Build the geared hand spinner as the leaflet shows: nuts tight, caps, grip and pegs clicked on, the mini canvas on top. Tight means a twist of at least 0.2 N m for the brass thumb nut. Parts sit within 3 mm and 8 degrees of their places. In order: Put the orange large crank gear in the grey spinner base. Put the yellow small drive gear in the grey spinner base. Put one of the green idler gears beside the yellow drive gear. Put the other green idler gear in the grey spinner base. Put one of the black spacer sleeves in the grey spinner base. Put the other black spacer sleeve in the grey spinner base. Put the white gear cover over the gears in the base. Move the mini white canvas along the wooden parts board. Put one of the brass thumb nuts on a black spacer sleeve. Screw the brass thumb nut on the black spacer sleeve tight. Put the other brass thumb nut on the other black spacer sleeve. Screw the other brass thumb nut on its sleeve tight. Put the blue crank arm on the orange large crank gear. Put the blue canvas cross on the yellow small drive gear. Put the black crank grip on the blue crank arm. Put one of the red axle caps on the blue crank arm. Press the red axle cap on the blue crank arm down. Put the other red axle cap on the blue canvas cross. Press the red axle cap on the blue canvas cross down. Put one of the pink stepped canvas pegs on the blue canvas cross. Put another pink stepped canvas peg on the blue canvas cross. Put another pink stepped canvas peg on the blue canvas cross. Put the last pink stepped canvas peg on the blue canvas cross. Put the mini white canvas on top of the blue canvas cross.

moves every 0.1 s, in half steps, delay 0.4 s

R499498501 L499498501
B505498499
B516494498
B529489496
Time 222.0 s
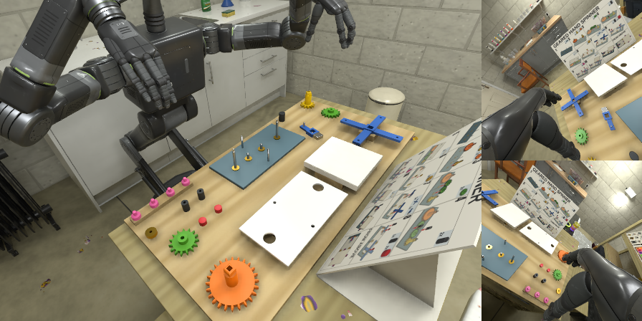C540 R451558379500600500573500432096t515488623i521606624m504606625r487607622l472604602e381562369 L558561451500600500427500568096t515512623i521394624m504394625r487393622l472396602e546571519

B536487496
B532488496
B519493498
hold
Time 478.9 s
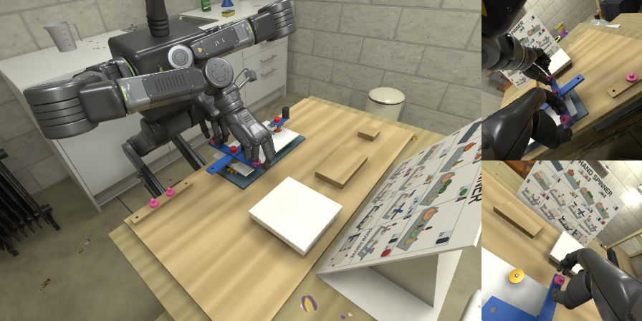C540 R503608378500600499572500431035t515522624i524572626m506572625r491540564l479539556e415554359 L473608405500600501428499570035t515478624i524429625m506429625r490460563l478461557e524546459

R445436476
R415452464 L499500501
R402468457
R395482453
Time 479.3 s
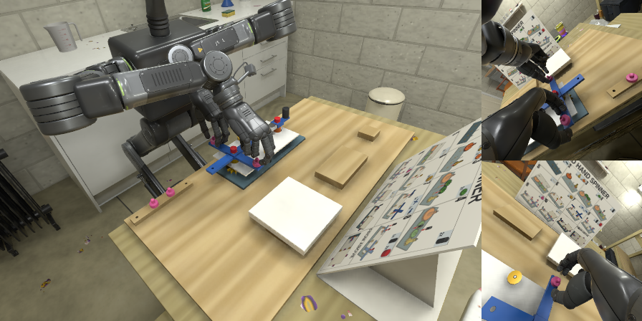C540 R501601378500600499572500431035t515522624i524572626m506572625r491540566l478539559e412550360 L473608405500600501428499570035t515479624i523428625m506429625r490460566l479461559e523546459

R394486454 L500494503
R394490454 L500472503
R394492454 L497450497500504500500
R392492453 L476444470500514500500
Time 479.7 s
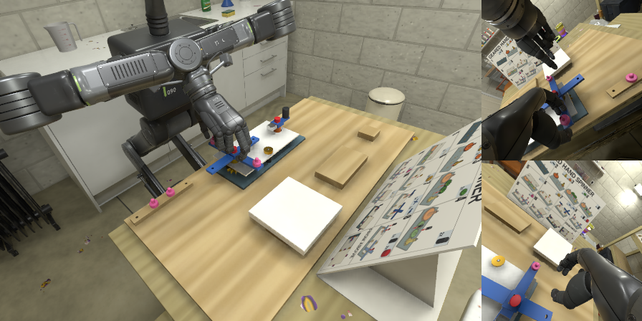C540 R484594369500600499572499431035t515522624i524572626m506572625r491540566l478539559e393550357 L473608405500600501428499570035t515479624i523428625m506429625r490460566l479461559e523546459

R392492453 L452460441500528500500
R392492453 L432486416500540500500
R394492451 L426508407497548500500e449522452
R394490454500500500500 L426524407497550500500e449532452
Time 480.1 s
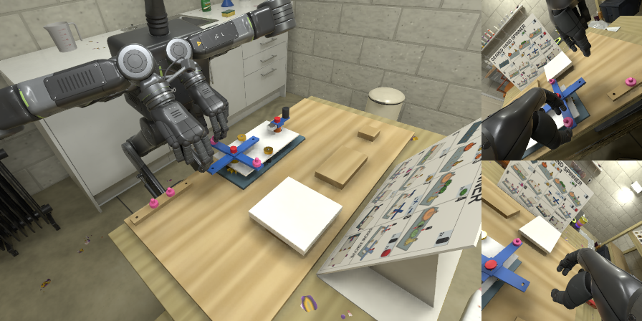C540 R464593360500600499572499431035t515522624i524572626m506572625r491540566l478539559e370557360 L472601403500600501430499572035t515479624i523428625m506429625r490460566l479461559e523543460

R394490454 L426532407496550501500e447536454
R392492453 L430538411497546503500
R394496454 L436544420499540501500
R398504455 L454546444497528500500
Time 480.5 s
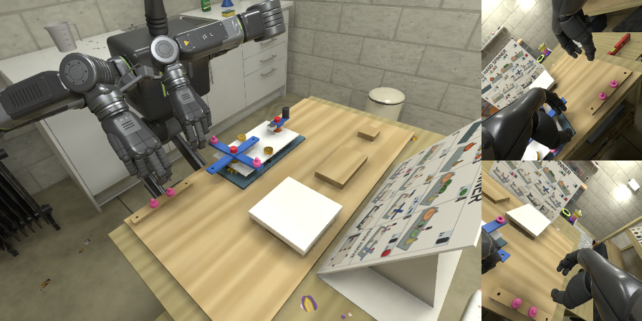C540 R444592351500600500572500431035t515522624i524572626m506572625r491540566l478539559e350566368 L458601386501600501453499588035t515479624i523428625m506429625r490460566l479461559e513546451

R408510460e449540551 L473544468497516500500
R436522474e465534538 L489530489e491522492
R465528488 Le497524494
R489522497
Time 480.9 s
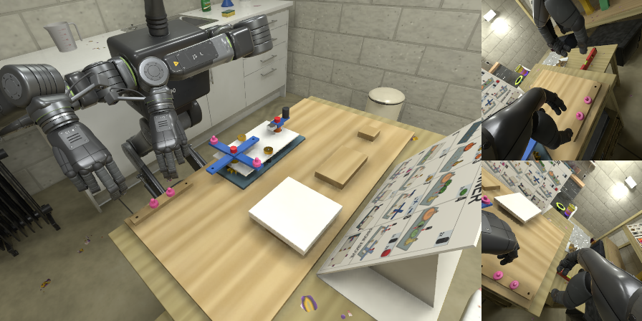C540 R424591341500600500572499431035t515522624i524572626m506572625r491540566l478539559e337574378 L447609371500600501477499597035t515479624i523428625m506429625r490460566l479461559e504554444

hold
hold
hold
hold
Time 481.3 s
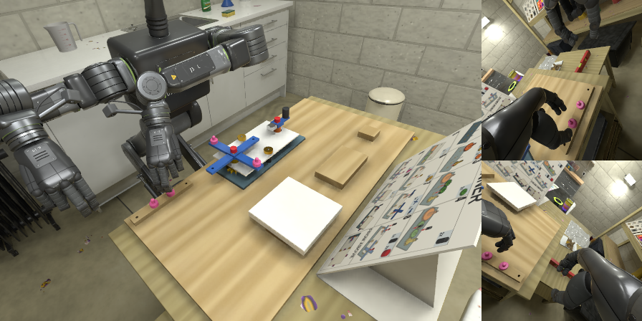C540 R415596337500600500572499431035t515522624i524572626m506572625r491540566l478539559e331578384 L445613369500600500480500598035t515479624i523428625m506429625r490460566l479461559e503559443

L501518504e499522496
L501538504e503544494
L503548503e501552493
L501538501e501548496
L501520501
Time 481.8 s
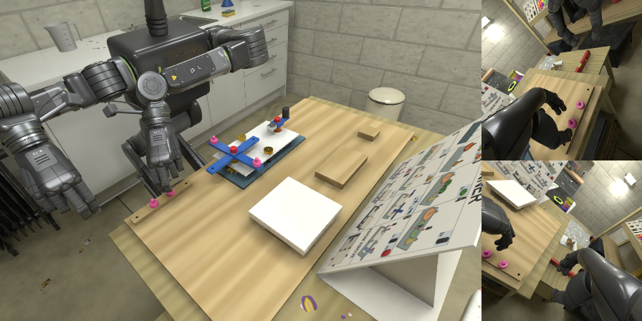C540 R415597337500600500572500431035t515522624i524572626m506572625r491540566l478539559e331578384 L445613369500600500480500598035t515479624i523428625m506429625r490460566l479461559e504560442

hold
hold
L500498503
hold
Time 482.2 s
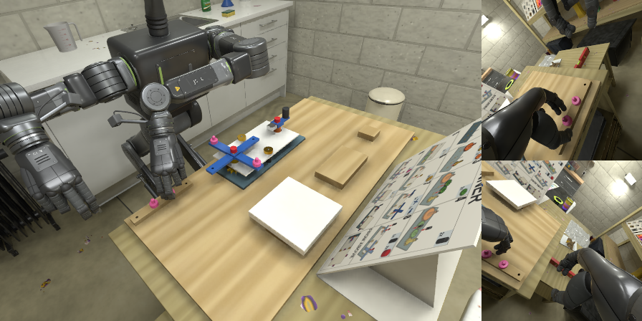C540 R415596337500600500572500431035t515522624i524572626m506572625r491540566l478539559e331578384 L445621369500600500480500598035t515479624i523428625m506429625r490460566l479461559e504568442

Lt500495500i500505500m500505500
Lt500489500i500511500m500510500
Lt500496500i500501500m500501500
Lt500496499i500502499m500500499r500500499l500499499
Lr500500498
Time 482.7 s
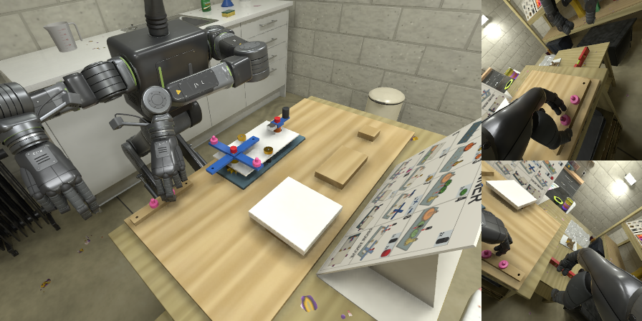C540 R415596337500600500572500431035t515522624i524572626m506572625r491540566l478539559e331578384 L445622369500600500480500598033t515478624i523429625m506430625r490460566l479461559e504568442

Lt500494498i500505499m500504499l500499498
Lt500494499r500500498
Lt500502501i500500501m500500501r500500502l500501502
Lt500506502i500502501m500502502
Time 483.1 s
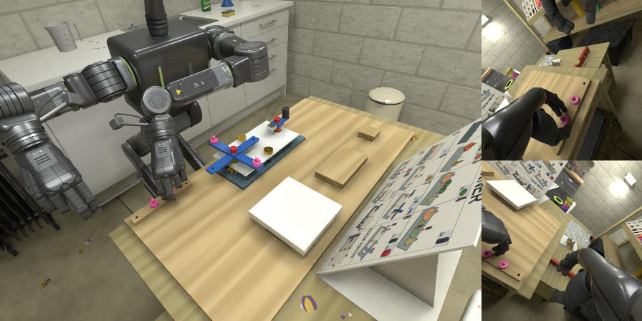C540 R415596337500600500572500431035t515522624i524572626m506572625r491540566l478539559e331578384 L445622369500600500480500598023t515470624i523432625m507433624r490459565l479461558e504568442

Li500503500m500503501
Lt500499500m500502500
Lt501481495i499508498m499507497r500500498l500499498
Lt503467487i498514495m499513493r500500497l501500497
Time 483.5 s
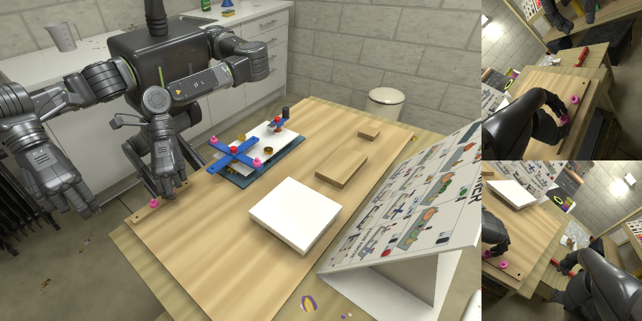C540 R415596337500600500572500431035t515522624i524572626m506572625r491540566l478539559e331578384 L445622369500600500480500598020t515470624i523435626m507435625r490460565l479461559e504568442

Lt500497499i500502499m500502499r499500500l501500500
Lt502485495i499509497m500509497r500500499l500500499
Rt500498500i500502500m500502500 Lt504473488i497516494m499515493r500500497l500499498
Rt500497500m500503500 L500494503t504470487m499515493r500500497
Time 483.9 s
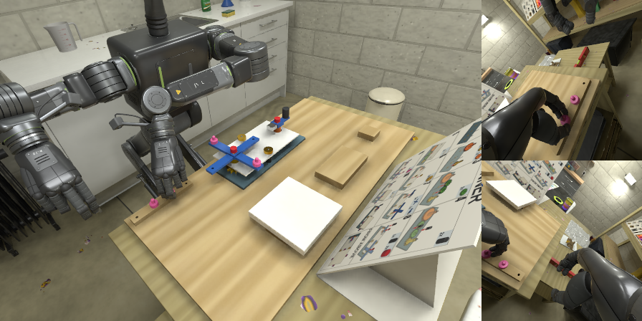C540 R415596337500600500572500431035t515522624i524572626m506572625r491540566l478539559e331578384 L445622369500600500480500598013t515467623i524439625m506439624r490460564l479461558e504568442

Ri500502500 L500490503r500500497l501499498
Rm500501500 L500486503t503473489r500500497l501499498
L501484501t503475490i498514495m500513494l500500498
L501482501t503477492i499513496m500512495r500499497l500500498
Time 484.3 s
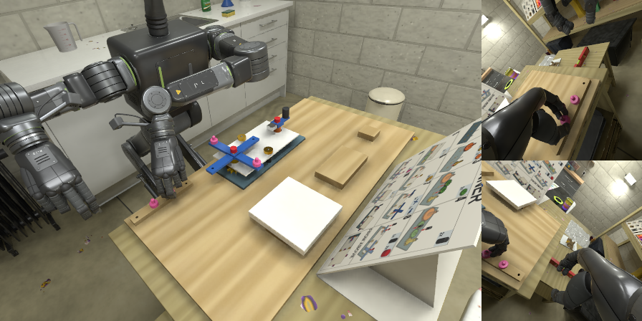C540 R415596337500600500572500431038t515521624i524573626m506573625r491540566l478539559e331578384 L445622369500600500480500598012t515467623i523439625m505440625r490460562l479460556e504568442

L501478501t502480493i499511496m500511495l500500498
L501462504t502482494m500510496r500499498l500499498
R501498504 L509444508t501485495i498508497m500508496r499499498l500499498
R513504515 L526430520t501487496i498506498m500507497
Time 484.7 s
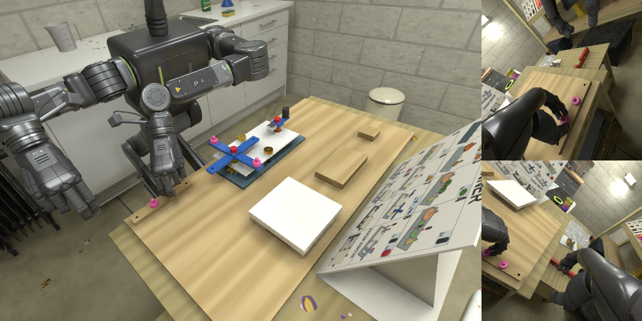C540 R415596337500600500572500431040t515519624i524574626m507574625r491540566l478539559e331578384 L445619369500600500480500598012t515467623i523439625m506440625r490459559l479460554e504567442

R528512531 L547430532t501488496m500506497r499499499e541446529
R547522549e507500490 L564442546r500499499e558438543
R558528560 L578456555t501487496i499507498m500507497e570452552
R564534569 L582474559t502484495i499509497m500508497e578480557
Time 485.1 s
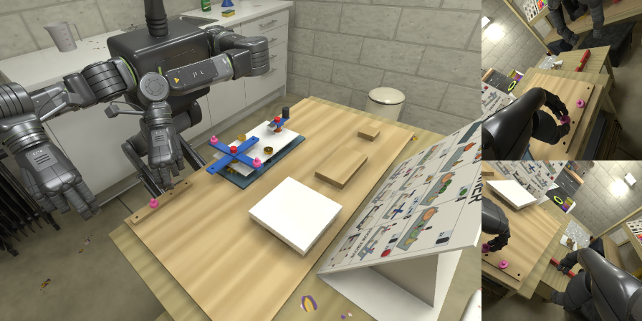C540 R415597338500600500572500431040t515519624i524574626m506574625r491540566l478539559e331578384 L447610370500600500480500598013t515468624i524439625m506440625r490458556l478459551e506563443

R567538569 L585482559t502482494m500509496e575490560
R563540567 L587488557
R554540559501500499500 L587490557t502483494
R537538542 L587492560
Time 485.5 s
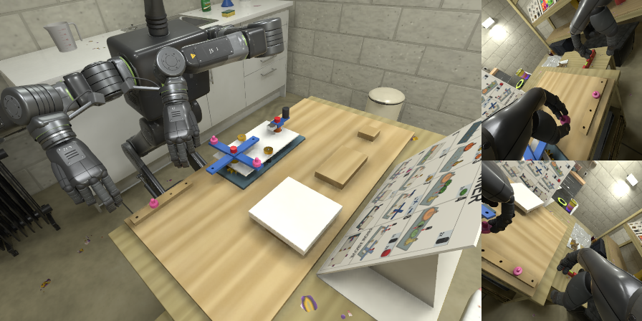C540 R425602348500600499572500431040t515519624i524574626m506574625r491540566l478539559e334577381 L460602379500600499480501598013t515468624i524439625m506440625r490457556l478459551e519555453

R521532524 L587492560t502484495m500508497
R509520511 L587492560
R503508506 L585494559
L582500559
